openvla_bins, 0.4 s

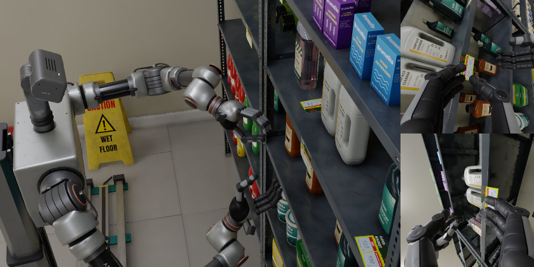R 189 145 1600, 54 -75 -38, 82 37 44, 66, tips 0 -43 145, 23 41 147, 0 40 146, -23 41 147. L 183 1 1617, 82 52 -24, -40 82 41, 6, tips 0 13 145, 23 -11 147, 0 -11 146, -23 -13 147. Base. Camera 2306, -6 -80 -60

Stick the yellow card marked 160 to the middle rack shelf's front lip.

127 128 128 128 128 128 133 128 128 128 128 128 128 128 128 128 128 128 128 119 122 131 128 128 128 15 128 128 128 128 128 128 128 128 128 128 128 128 128 128 128
